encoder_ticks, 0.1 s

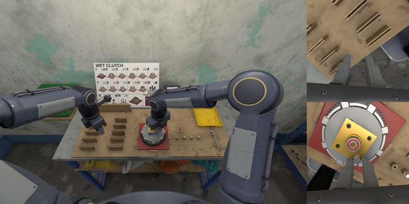R joints -14 42 17 99 -36 56 17, 441 -30 113, 0 0 -100, 58 -81 0, 14. L joints 23 19 28 109 -34 60 -22, 413 246 163, 0 0 -100, -71 -70 0, 24. Torso joints 587. Base. Camera 54 -1 722, 70 -1 -72, -2 -100 0
1889,2531,2244,3174,1636,2684,2241,14,2309,2265,2370,3293,1661,2730,1794,24,587,0,0,2048

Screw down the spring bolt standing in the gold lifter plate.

1943,2545,2315,3168,1585,2711,1925,14,2309,2265,2370,3293,1661,2731,1794,24,587,0,0,2048
